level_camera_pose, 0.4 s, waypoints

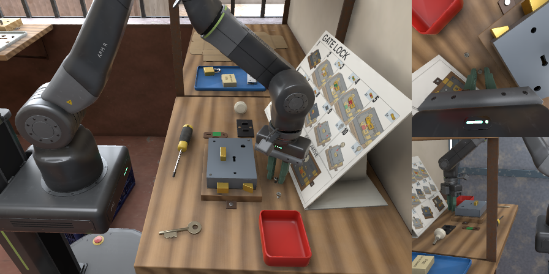R 165 514 526, 0 100 0, -84 0 55, 18. Camera 537, -1 60 80, 100 1 0
R541629382500600500416500555018

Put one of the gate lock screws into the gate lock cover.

R541628381500600500416500555000
